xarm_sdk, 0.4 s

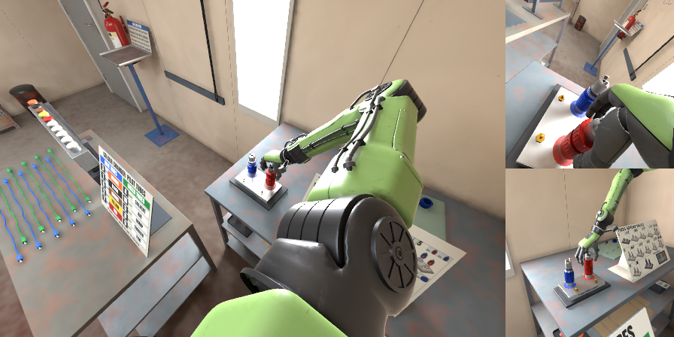R 360 -527 971, -1 0 -100, 98 -18 -1, 61, tips 15 8 124, 24 85 125, 7 85 125, -10 40 66. Base. Head -52 50. Camera 97 -61 1628, 39 -51 -77, -79 -61 0
arm.set_servo_cartesian([360.4, -526.8, 971.3, -179.3, 0.0, 79.4])
arm.set_gripper_position(543)
arm.move_thumb(14.8, 8.4, 124.2)
arm.move_index(23.6, 84.7, 125.2)
arm.move_middle(6.6, 84.8, 125.2)
arm.move_ring(-9.7, 40.4, 66.0)
base.move(0.0, 0.0, 0.0)
head.move(-52.1, 50.0)

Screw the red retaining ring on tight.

arm.set_servo_cartesian([360.0, -527.3, 974.6, -180.0, 1.0, 93.6])
arm.set_gripper_position(544)
arm.move_thumb(14.9, 8.1, 124.2)
arm.move_index(23.4, 85.6, 125.7)
arm.move_middle(6.6, 85.0, 125.2)
arm.move_ring(-9.8, 39.9, 65.4)
